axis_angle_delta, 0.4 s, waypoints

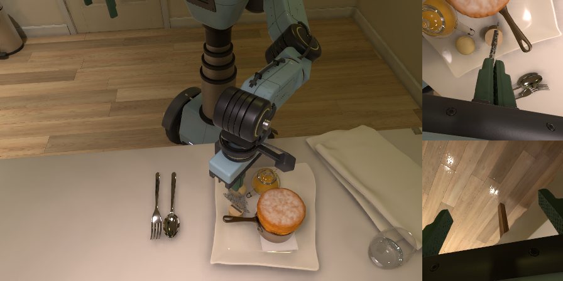R 400 -105 284, 0 0 -100, 0 100 0, 110. L 551 505 152, -2 -1 -100, 100 -1 -2, 2. Camera 825 687 684, -47 -43 -77, -65 76 -2

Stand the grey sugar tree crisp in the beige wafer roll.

right position: 0.0 0.0 0.0
left position: 0.1 0.0 -0.9; gripper: 0.5
